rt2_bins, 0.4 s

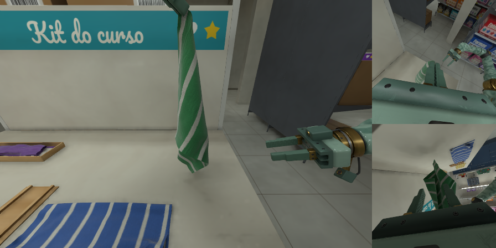R 529 -244 1001, 29 88 -37, -95 31 -1, 47. L 585 9 1321, 29 -77 -58, -94 -35 0, 2. Base. Head 0 26. Camera 246 0 1219, 90 0 -44, 0 -100 0

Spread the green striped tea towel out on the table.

0 128 128 128 128 128 128 146 128 128 128 128 128 128 254 128 128 128 128 128
